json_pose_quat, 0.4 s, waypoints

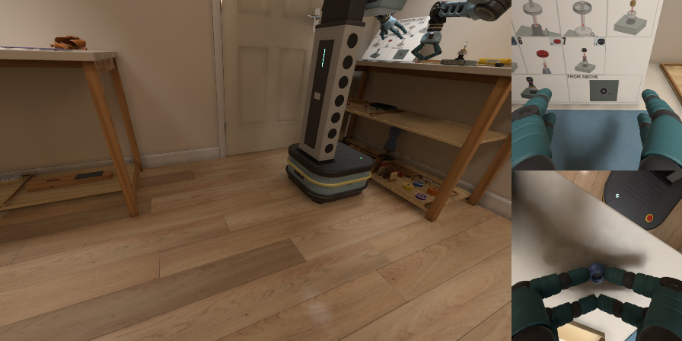R 391 -112 768, 0 0 -100, -51 86 -1, 13, tips 19 -14 108, 19 15 109, -19 7 108, -19 -6 108. L 530 223 911, 82 0 -57, 0 -100 0, 112, tips 19 66 131, 19 -66 131, -19 -66 131, -19 66 131. Base. Camera -903 -949 775, 35 81 -48, 93 -38 3
{"right": {"position": [0.391, -0.112, 0.768], "rotation": [0.001, -0.264, 0.965, -0.002], "gripper": 0.013, "thumb": [0.019, -0.014, 0.108], "index": [0.019, 0.015, 0.109], "middle": [-0.019, 0.007, 0.108], "ring": [-0.019, -0.006, 0.108]}, "left": {"position": [0.530, 0.223, 0.911], "rotation": [0.002, -0.885, -0.001, -0.465], "gripper": 0.112, "thumb": [0.019, 0.066, 0.131], "index": [0.019, -0.066, 0.131], "middle": [-0.019, -0.066, 0.131], "ring": [-0.019, 0.066, 0.131]}, "base": [0.000, 0.000, 0.000]}

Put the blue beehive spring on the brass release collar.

{"right": {"position": [0.390, -0.145, 0.827], "rotation": [-0.002, -0.264, 0.965, 0.001], "gripper": 0.000, "thumb": [0.019, -0.012, 0.107], "index": [0.019, 0.010, 0.106], "middle": [-0.019, 0.004, 0.105], "ring": [-0.019, -0.002, 0.106]}}
